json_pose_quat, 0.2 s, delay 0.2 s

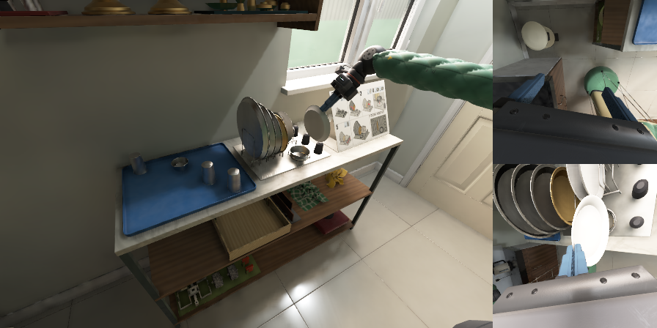R 798 -465 269, 9 59 -80, 36 -77 -53, 2. L 444 527 310, 0 0 -100, 0 -100 0, 110. Base. Camera 142 -19 571, 77 -16 -62, -21 -98 0
{"right": {"position": [0.798, -0.465, 0.269], "rotation": [0.300, -0.935, -0.162, -0.100], "gripper": 0.002}, "left": {"position": [0.444, 0.527, 0.310], "rotation": [0.001, -1.000, 0.000, 0.001], "gripper": 0.110}, "base": [0.000, 0.000, 0.000]}

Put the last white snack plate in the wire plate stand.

{"right": {"position": [0.874, -0.464, 0.259], "rotation": [0.362, -0.908, -0.176, -0.117], "gripper": 0.000}, "left": {"position": [0.444, 0.528, 0.310]}}
